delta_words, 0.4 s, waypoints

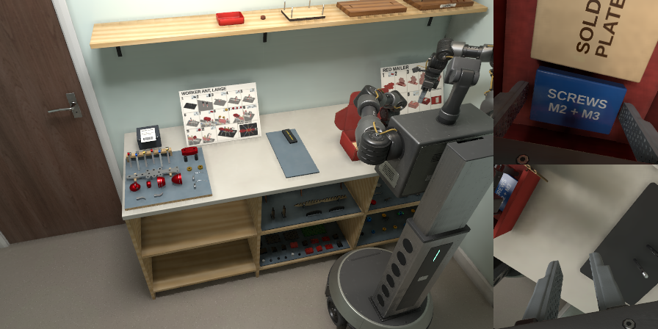R 907 989 1631, -9 100 -3, 48 7 88, 30. L 722 1219 1538, 0 100 0, -22 0 98, 96. Base. Camera 2037, 0 66 75, 100 0 0

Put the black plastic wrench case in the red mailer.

R right 0 L left 1 up 30 near 1 tipaway 0 B500500500
